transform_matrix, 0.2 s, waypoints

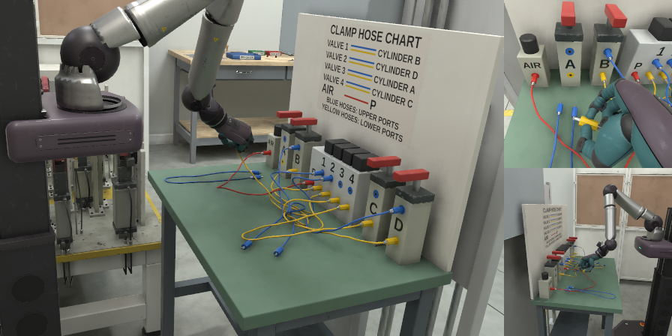R 510 168 971, 26 45 -86, 87 -49 1, 1, tips 18 34 107, 18 56 109, 6 45 62, -10 42 56, -22 41 51. Base. Camera -162 -1027 1393, 49 81 -33, 86 -50 7
matrix: 0.421 0.869 0.259 0.510 0.746 -0.494 0.446 0.168 0.516 0.005 -0.857 0.971; gripper: 0.001; thumb: 0.018 0.034 0.107; index: 0.018 0.056 0.109; middle: 0.006 0.045 0.062; ring: -0.010 0.042 0.056; little: -0.022 0.041 0.051
base: 0.000 0.000 0.000

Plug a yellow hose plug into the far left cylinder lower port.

matrix: 0.675 0.614 0.409 0.559 0.529 -0.789 0.313 0.173 0.515 0.005 -0.857 0.984; gripper: 0.000; thumb: 0.021 0.060 0.088; index: 0.025 0.028 0.085; ring: -0.010 0.042 0.057; little: -0.021 0.042 0.052
